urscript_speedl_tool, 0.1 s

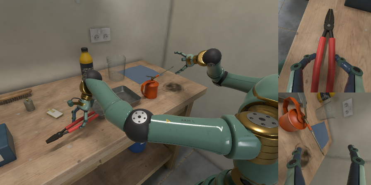R 195 245 691, -60 42 68, -12 -89 44, 83, tips 0 -50 97, 0 49 97. L -203 389 396, -30 87 -40, -80 0 60, 30, tips 0 22 95, 0 -19 96. Camera 447, 3 52 85, 100 -5 0

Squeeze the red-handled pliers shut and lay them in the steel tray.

speedl(in_tool([0.000, 0.000, 0.000, 0.00, 0.00, 0.00]), a=5) # right
rq_move(0) # right
set_thumb([0.000, 0.000, 0.000]) # right
set_index([0.000, 0.000, 0.000]) # right
speedl(in_tool([-0.060, 0.030, -0.163, -0.21, -0.01, 0.37]), a=5) # left
rq_move(208) # left
set_thumb([0.000, 0.000, 0.000]) # left
set_index([0.000, 0.000, 0.000]) # left
